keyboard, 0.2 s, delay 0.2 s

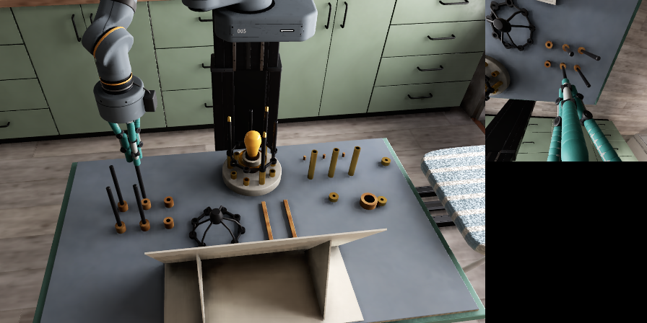R -251 673 721, 0 100 0, -51 0 -86, 10. Base. Camera 863, 0 69 72, 100 -1 0

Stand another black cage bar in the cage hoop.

> x10
